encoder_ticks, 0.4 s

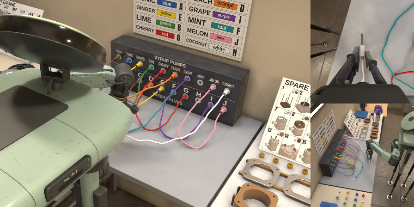R joints -87 110 77 129 -109 -99 -155, 541 156 77, -8 21 -97, 93 37 0, 15. Torso joints 619. Base. Camera -378 -583 923, 73 43 -52, 53 -85 4
1062,3303,2919,3516,813,921,280,15,619,0,0,2048

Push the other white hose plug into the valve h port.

1158,3308,2889,3449,827,893,446,0,619,0,0,2048
